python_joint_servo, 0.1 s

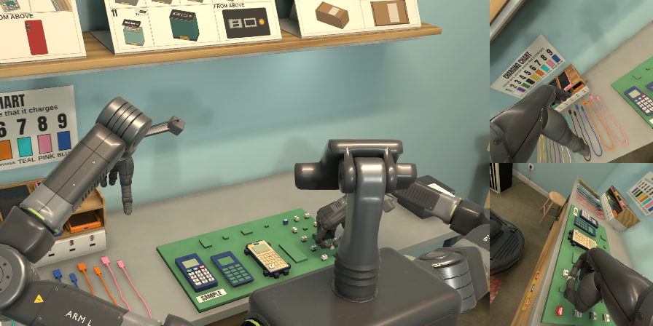R joints 63 72 -54 101 110 -75 -53, 431 -317 42, -1 -2 -100, 23 97 -3, 0, tips 18 36 106, 19 57 107, 7 44 67, -10 41 60, -21 41 55. L joints 114 49 -67 106 80 -101 53, 480 215 304, 0 0 -100, -100 0 0, 96, tips 15 12 123, 21 -106 124, 4 -106 125, -13 -107 122, -28 -104 102. Torso joints 233. Base. Camera -423 478 864, 76 -46 -46, -49 -87 6
right.servo_j([1.108, 1.257, -0.938, 1.769, 1.914, -1.307, -0.923])
right.gripper.move(0.000)
right.move_thumb(0.018, 0.036, 0.106)
right.move_index(0.019, 0.057, 0.107)
right.move_middle(0.007, 0.044, 0.067)
right.move_ring(-0.010, 0.041, 0.060)
right.move_little(-0.021, 0.041, 0.055)
left.servo_j([1.989, 0.852, -1.174, 1.843, 1.401, -1.768, 0.931])
left.gripper.move(0.096)
left.move_thumb(0.015, 0.012, 0.123)
left.move_index(0.021, -0.106, 0.124)
left.move_middle(0.004, -0.106, 0.125)
left.move_ring(-0.013, -0.107, 0.122)
left.move_little(-0.028, -0.104, 0.102)
torso.move(0.233)
base.move(0.000, 0.000, 0.000)

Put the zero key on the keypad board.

right.servo_j([1.146, 1.252, -0.967, 1.964, 1.661, -1.186, -0.366])
right.move_thumb(0.018, 0.038, 0.105)
right.move_index(0.019, 0.055, 0.106)
right.move_ring(-0.010, 0.042, 0.060)
right.move_little(-0.021, 0.040, 0.055)
